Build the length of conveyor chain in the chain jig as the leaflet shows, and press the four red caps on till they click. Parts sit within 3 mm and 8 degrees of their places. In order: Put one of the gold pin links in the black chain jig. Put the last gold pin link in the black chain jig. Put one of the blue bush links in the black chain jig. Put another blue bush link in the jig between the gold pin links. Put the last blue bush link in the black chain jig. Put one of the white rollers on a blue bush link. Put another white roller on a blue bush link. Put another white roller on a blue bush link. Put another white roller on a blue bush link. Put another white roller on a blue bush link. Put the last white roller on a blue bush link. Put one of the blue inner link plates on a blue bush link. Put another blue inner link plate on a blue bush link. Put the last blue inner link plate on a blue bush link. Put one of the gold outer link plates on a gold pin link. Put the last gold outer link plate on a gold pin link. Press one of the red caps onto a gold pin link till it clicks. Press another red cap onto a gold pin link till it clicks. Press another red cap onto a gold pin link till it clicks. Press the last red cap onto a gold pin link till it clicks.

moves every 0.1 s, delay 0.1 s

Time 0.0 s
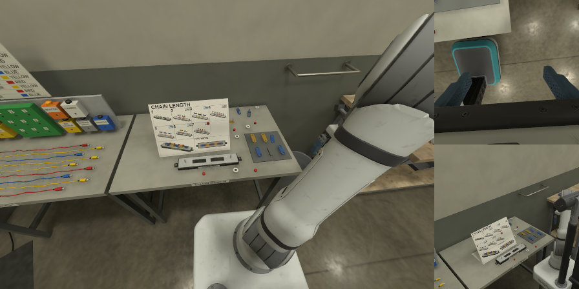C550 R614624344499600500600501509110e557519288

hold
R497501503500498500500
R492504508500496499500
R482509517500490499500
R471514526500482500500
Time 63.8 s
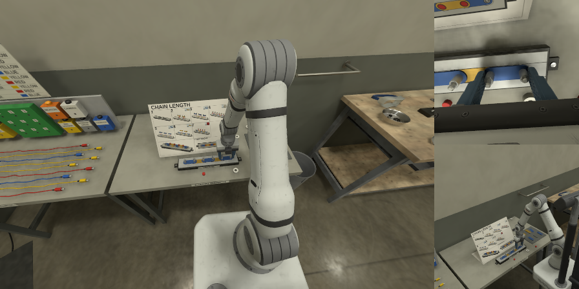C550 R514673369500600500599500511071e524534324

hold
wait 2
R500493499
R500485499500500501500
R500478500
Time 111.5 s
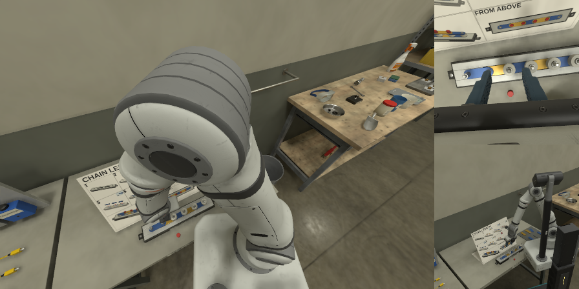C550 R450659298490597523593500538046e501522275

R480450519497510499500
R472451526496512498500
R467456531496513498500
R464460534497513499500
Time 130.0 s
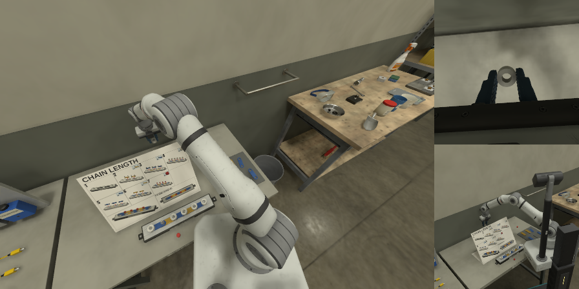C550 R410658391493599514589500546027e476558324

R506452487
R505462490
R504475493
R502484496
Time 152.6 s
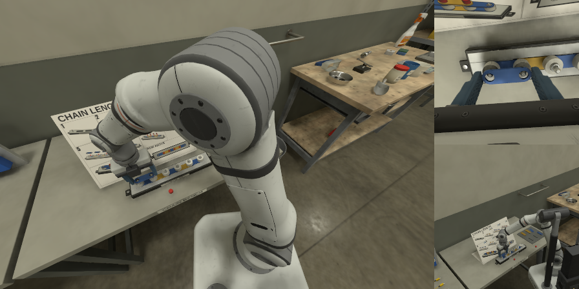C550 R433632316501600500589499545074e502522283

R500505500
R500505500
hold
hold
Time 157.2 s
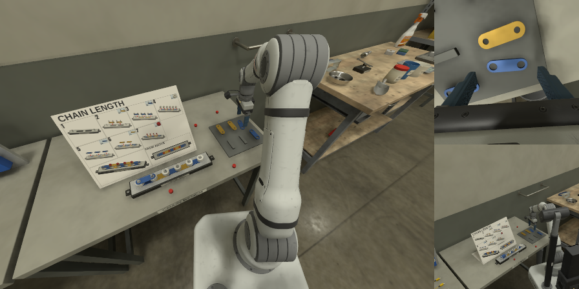C550 R534635404501600500478500598092e535532323

R500519500
R500516500
R500511500
R500507500
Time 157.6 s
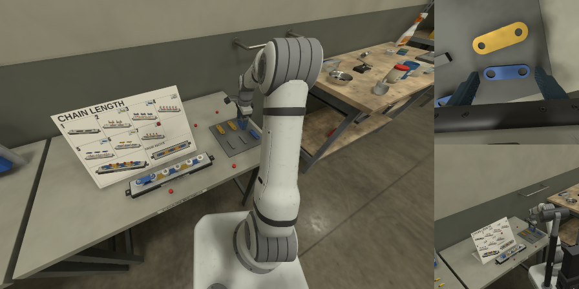C550 R534642404501600500478501598083e535534326

R500503500
hold
R500501500500500500483
hold
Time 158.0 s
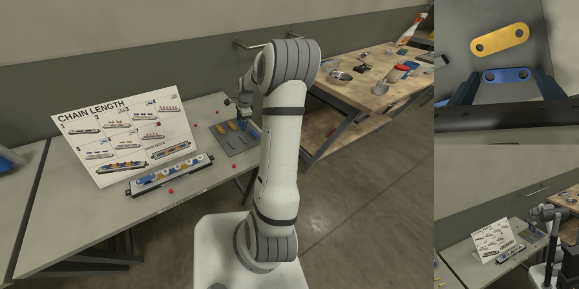C550 R534643404500600500478500598077e535534326

hold
hold
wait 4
R500493500
R499485499
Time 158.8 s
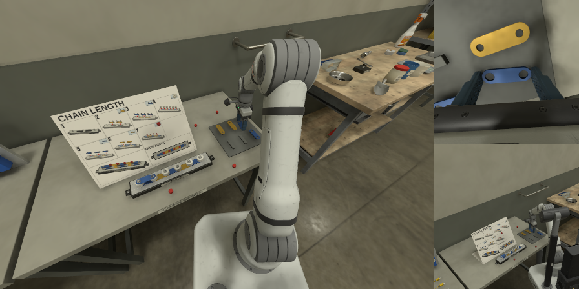C550 R534643404500600500478500598074e535534326

R494478494500502500500
R487478487500505500500
R474480475500510500500
R462483464500514500500
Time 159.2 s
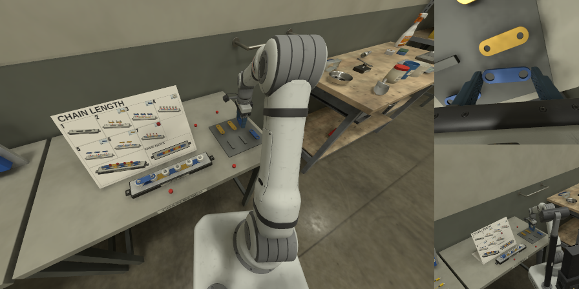C550 R530635400501600500483500599074e533529318

R454487456500519500500
R451490454500522501500
R450493453499525501500
R450493452499526501500
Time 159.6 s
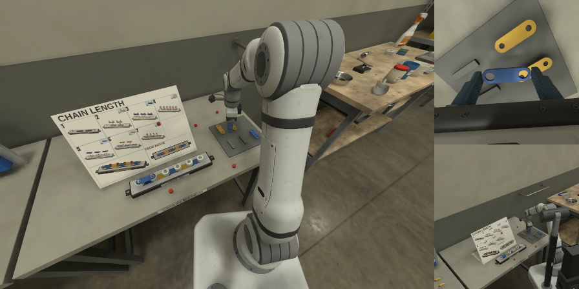C550 R512630382501600500511500599074e527522303

R450494452500527501500
R450494452500528501500
R450494452499529501500
R449494452499529501500
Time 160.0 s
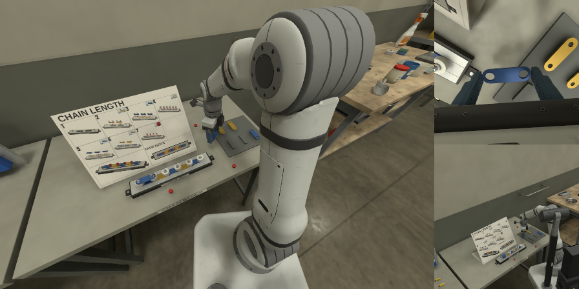C550 R489627361501600500552499585074e524519291

R449495452499527501500
R450495452499525501500
R451497454499523501500
R453499456499520501500
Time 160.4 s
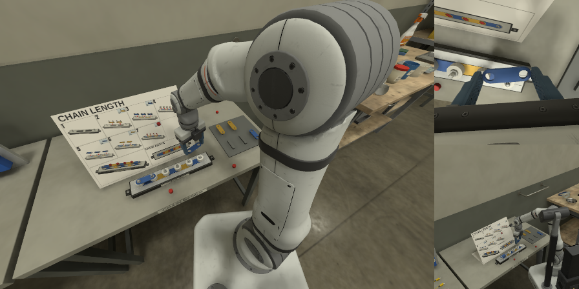C550 R472625344501600500576500564074e522517283

R460503462499516501500
R468506470500511501500
R479508480500507500500
R488508489499504500500
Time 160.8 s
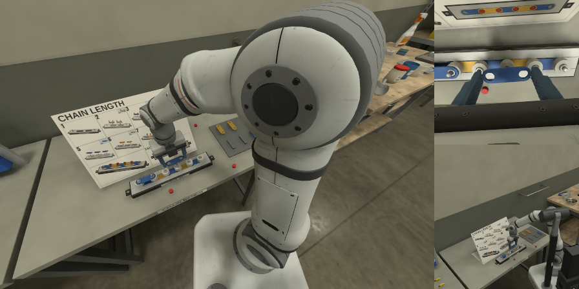C550 R456627329501600500588499547074e518518281

R495506496
hold
hold
hold
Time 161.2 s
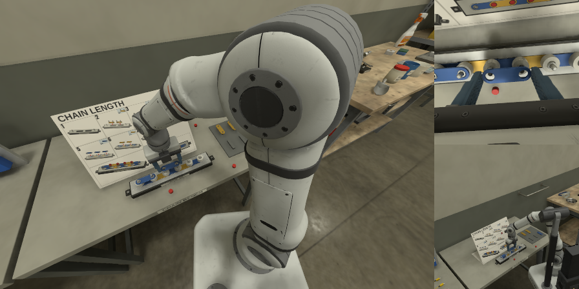C550 R455629327500600499589500546074e516518282

hold
R500500500
R500501500500499500500
R499503499
R499505499
R500506500
R501506500
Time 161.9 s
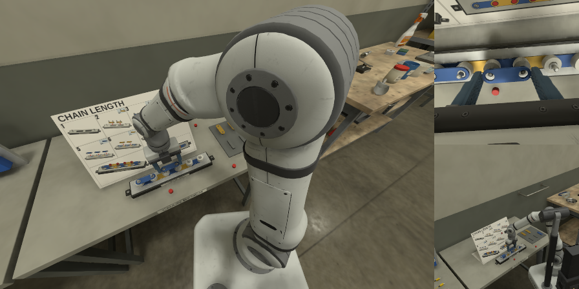C550 R455630327500600499589500546074e516518283

R500505500
R500505500
R500506500
R500505500
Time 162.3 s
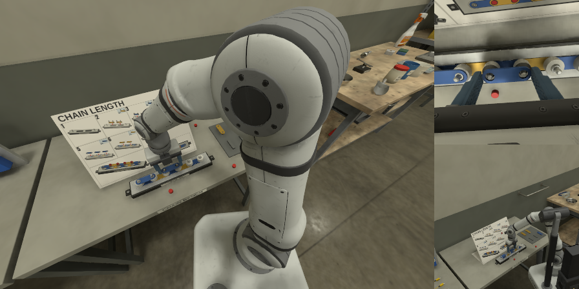C550 R455633327500600499589500546074e514519283

hold
hold
hold
R500500500500500500510
hold
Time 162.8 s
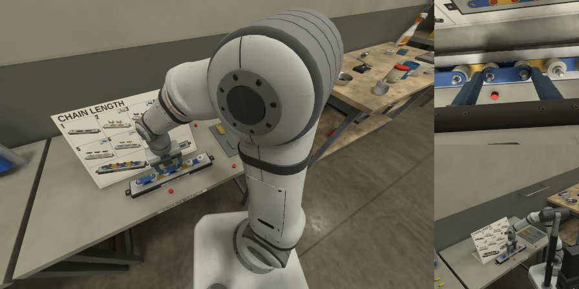C550 R455634327500600499589500546075e514519284

hold
hold
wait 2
R500493500
R501486500
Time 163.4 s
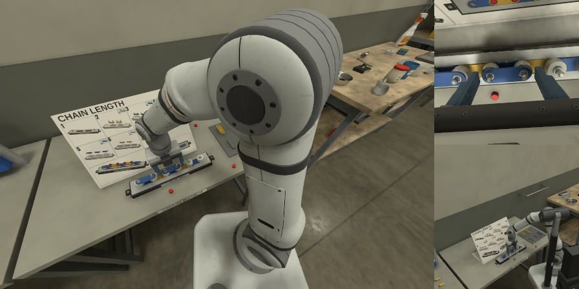C550 R455633327500600499589500546084e514519283

R505480503500498501500
R511480506500496500508
R524484515500492500500
R538489523500487500500
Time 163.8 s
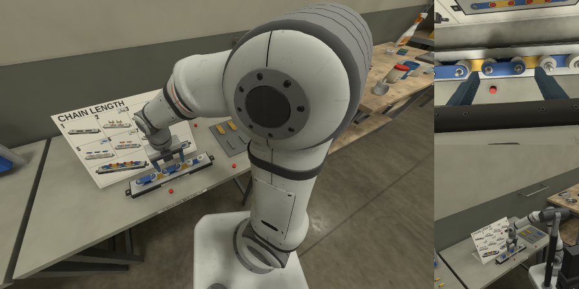C550 R458626329500600499587500550090e520517281

R549494529500482500500
R554497531501478499500
R555501532501474499500
R556502532500472499500
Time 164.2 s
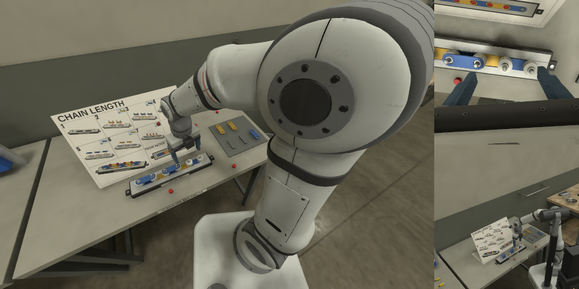C550 R477624341500600499570501571092e527516279

R556503532500471499500
R556503532500470499500
R556503533501469499500
R556503533501468499500
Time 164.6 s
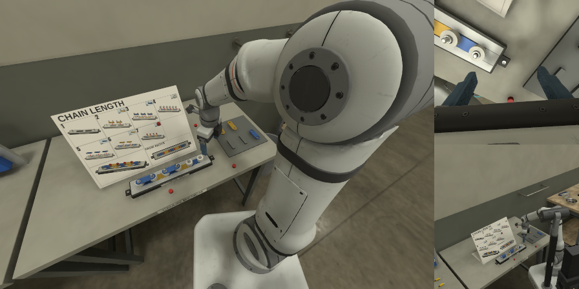C550 R500625354499600499536502593092e530517283

R556503532501469499500
R556504532500470499500
R556504533500471499500
R555505533500473499500
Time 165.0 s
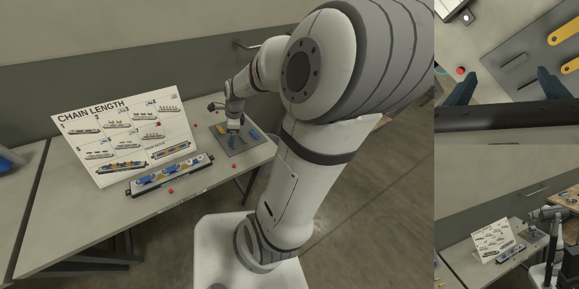C550 R525626369499600499488501599092e533518291

R553507531501476499500
R549508528501480499500
R541510524501485499500
R531511519500489499500
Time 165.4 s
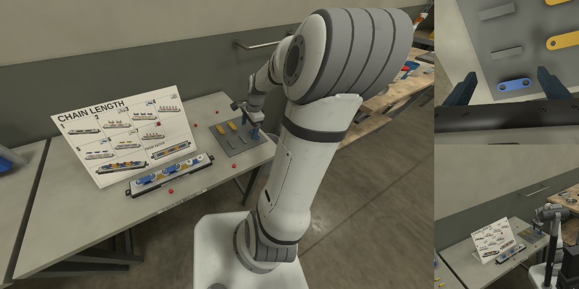C550 R542629379499600499462501593092e539521302

R519511512500493499500
R510509506
R504505502501499500500
R502502501
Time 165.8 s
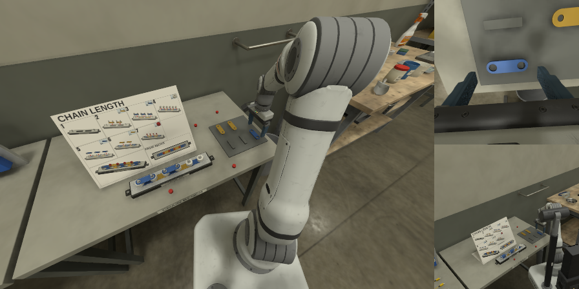C550 R550633383500600499455501589092e541523307

hold
hold
hold
R499504500
R498508500
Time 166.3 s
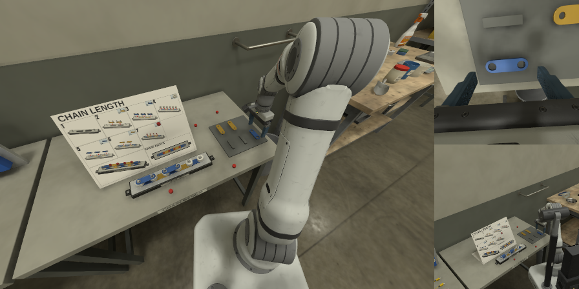C550 R550633383500600499454500589092e541523307

R498514499
R498517499500499499491
R499515499
R499509500500500500500
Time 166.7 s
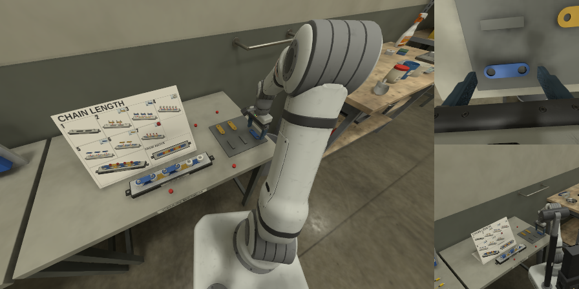C550 R549640383501600499454501589086e541525310

R500504500
hold
hold
R500499500500500500483
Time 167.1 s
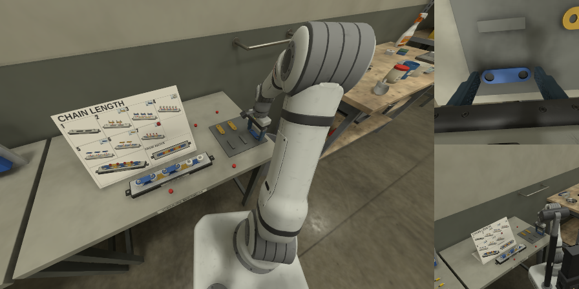C550 R549641383500600500454501589083e541525311

hold
hold
hold
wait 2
R500493500
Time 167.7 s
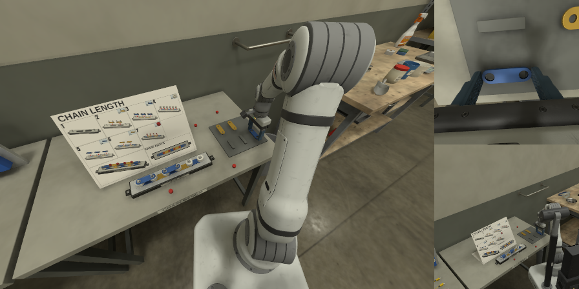C550 R549641383500600500454501589074e541525311

R499486499500501500500
R494479496500504500500
R488477492500508500500
R478478487500513500500
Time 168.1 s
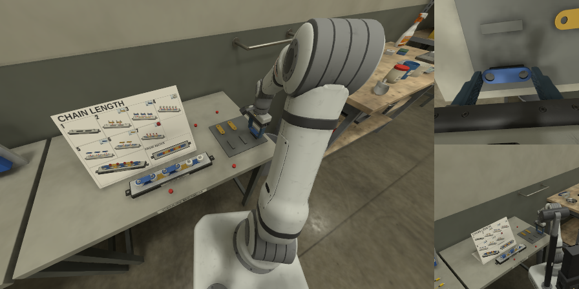C550 R546632381500600500461500592074e539523306

R468482481500518500500
R458485475500524500500
R450488470500530500500
R446491467500535501500
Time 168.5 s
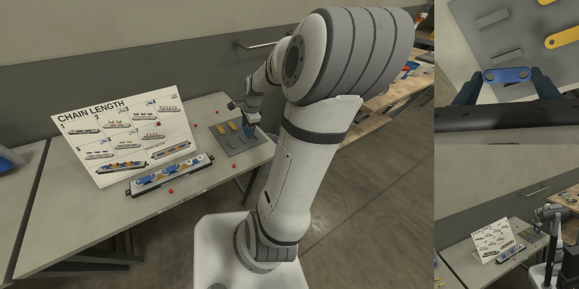C550 R528627371501600500497500600074e534519294

R445494466500538501500
R445495466499539501500
R445496466499540501500
R445498466500539501500
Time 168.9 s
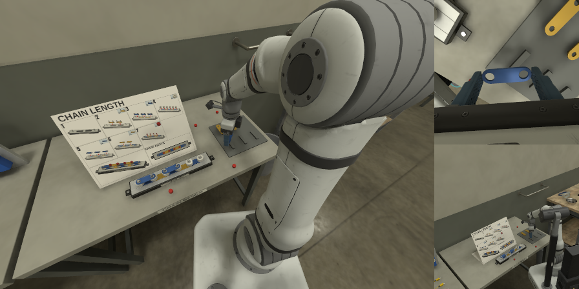C550 R509625358501600500544500590074e531517284

R445499466500537501500
R446500467499533501500
R450502470499529501500
R458505475500522501500
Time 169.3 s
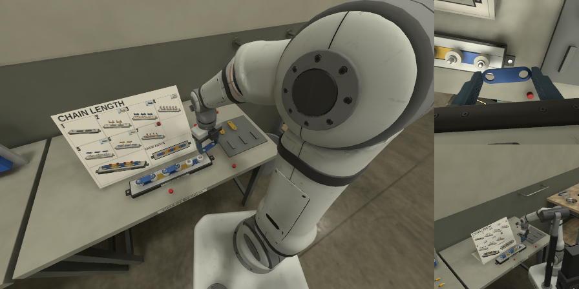C550 R488625345501600500580499560074e528516279

R467508480500515501500
R479509488499509501500
R489509494499505501500
R496505498
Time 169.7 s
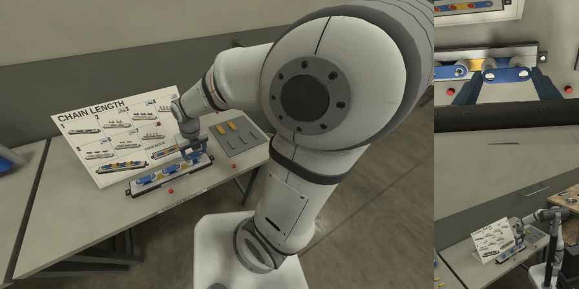C550 R478629339500600499589500546074e525517280

hold
hold
hold
R500500500
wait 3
R499501499500501500500
R499503499
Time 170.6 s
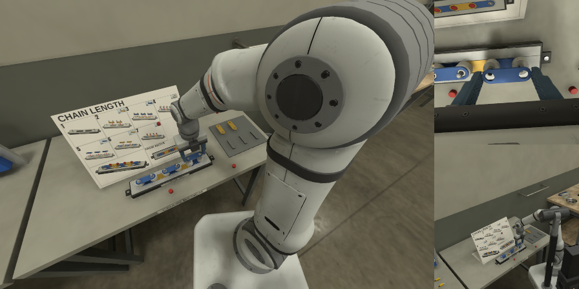C550 R477629339500600499589500545074e525517281

R499505499
R500505500
R500505500
R500505500
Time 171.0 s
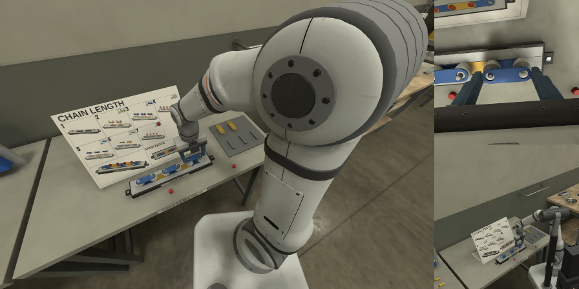C550 R477631339500600499589500545074e524517282

R500506500
R500506500
R500505500
R500503500
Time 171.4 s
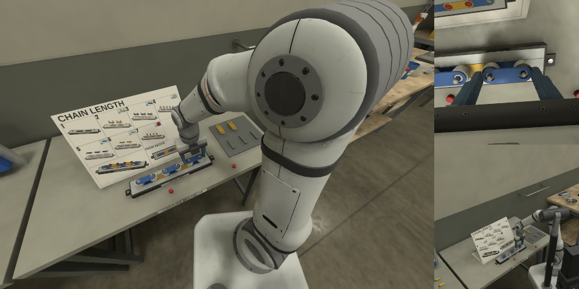C550 R477634339500600499589500545074e523517283

hold
hold
R500500500501500500510
hold
R500499500500500500500
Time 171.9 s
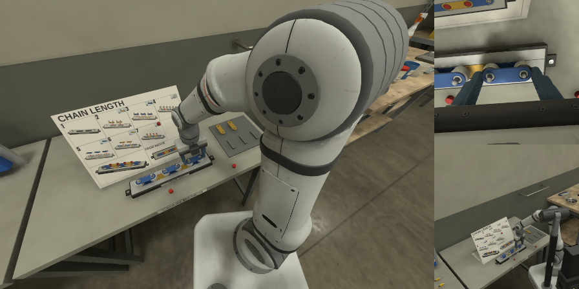C550 R477634339500600500589500545077e523517283

hold
R500500500
hold
hold
R500499500
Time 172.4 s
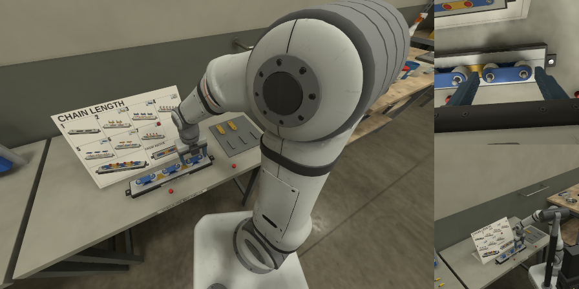C550 R477634339500600500589500545084e523517283

R500493500
R500485500500500500508
R502478502500503500500
R503474505500506500500
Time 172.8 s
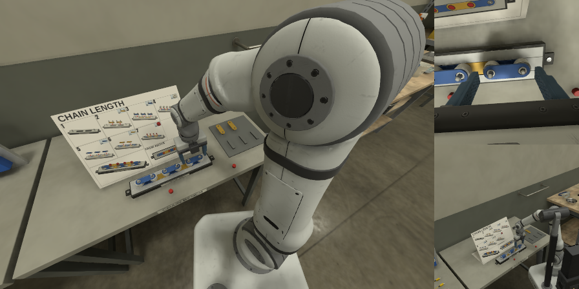C550 R478627340500600500590500543092e525517281

R506476511500509500500
R509480518500513500500
R515484528500519500500
R519487536500525500500
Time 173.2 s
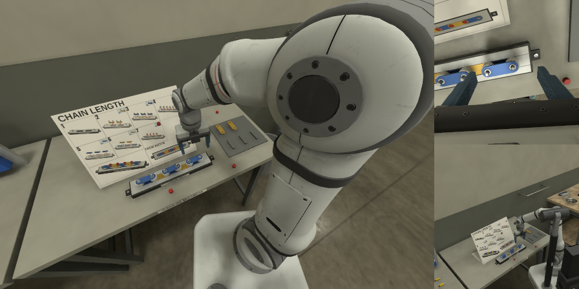C550 R482619348500600500597500522092e527516280

R522490542500531500500
R524494545500536499500
R525497546500538499500
R524499545501538499500
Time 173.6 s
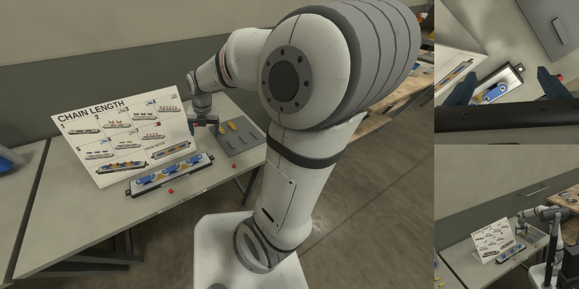C550 R490617364500600499598500479092e526518289

R523502543501537500500
R522505541501535500500
R520508537500530500500
R517511533500526499500
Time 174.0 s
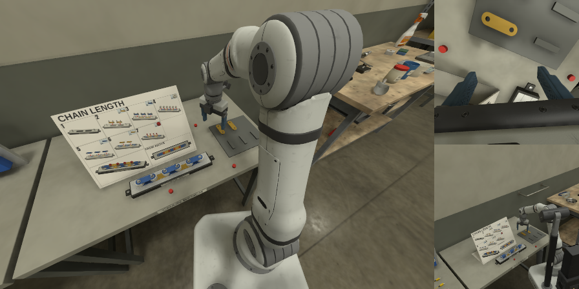C550 R500619382500600499573499432092e525522301

R514516528501522499500
R512520523501519500500
R509523516501516500500
R507524511501514500500
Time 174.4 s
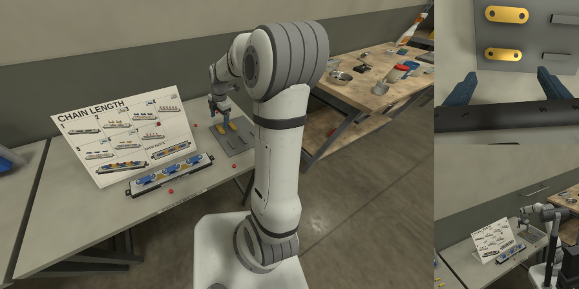C550 R504626391500600499554499416092e525526311

R503521506500509500500
R501514503500505500500
R500507501
R500502499501501500500
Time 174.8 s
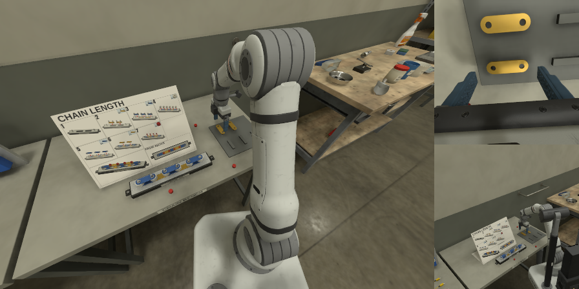C550 R505633392500600499546499411092e524528315

hold
R500499500
hold
hold
hold
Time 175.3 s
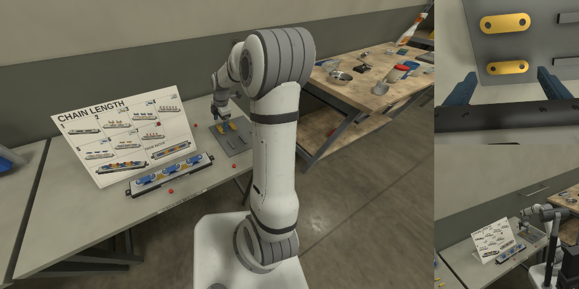C550 R505633392500600500546500411092e524528315

R500504499
R500509499
R500515500
R500517500500500500491
R500515500
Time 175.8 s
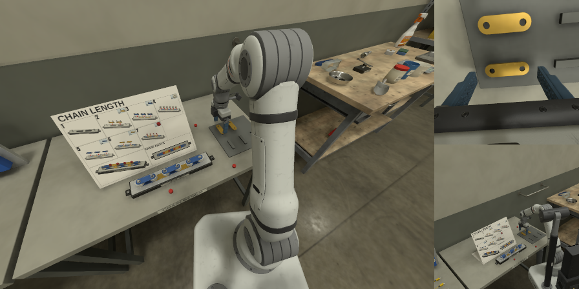C550 R505637392500600500546500411092e524529317

R500509500
R500504500
hold
hold
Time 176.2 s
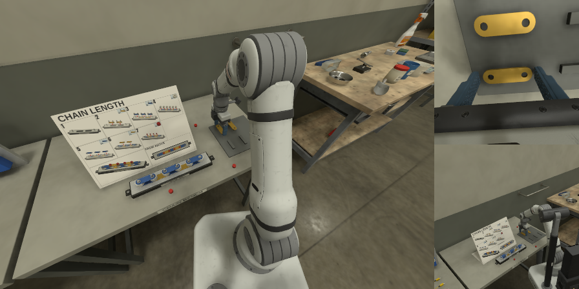C550 R505641392500600500546500411083e523530318

R500500500500500500483
hold
hold
hold
